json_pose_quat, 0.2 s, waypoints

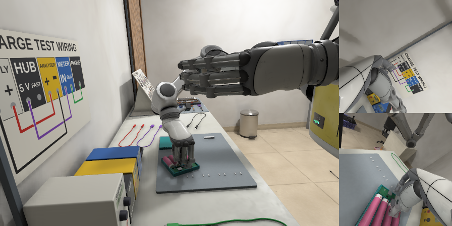R 582 97 31, 4 7 -100, -51 86 4, 13, tips 16 29 122, 18 69 124, 7 48 71, -11 45 62. L 510 268 346, 75 -66 2, -66 -74 16, 104, tips 9 10 133, 25 -112 135, 6 -113 135, -11 -113 131. Base. Camera 535 641 364, 14 -95 -28, -99 -13 -6
{"right": {"position": [0.582, 0.097, 0.031], "rotation": [0.030, -0.261, 0.964, 0.029], "gripper": 0.013, "thumb": [0.016, 0.029, 0.122], "index": [0.018, 0.069, 0.124], "middle": [0.007, 0.048, 0.071], "ring": [-0.011, 0.045, 0.062]}, "left": {"position": [0.510, 0.268, 0.346], "rotation": [0.305, 0.672, -0.196, 0.646], "gripper": 0.104, "thumb": [0.009, 0.010, 0.133], "index": [0.025, -0.112, 0.135], "middle": [0.006, -0.113, 0.135], "ring": [-0.011, -0.113, 0.131]}, "base": [0.000, 0.000, 0.000]}

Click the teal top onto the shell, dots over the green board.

{"right": {"position": [0.583, 0.097, 0.040], "gripper": 0.016, "thumb": [0.016, 0.028, 0.122], "index": [0.018, 0.072, 0.124], "middle": [0.007, 0.047, 0.078], "ring": [-0.011, 0.043, 0.069]}, "left": {"position": [0.510, 0.268, 0.347]}}
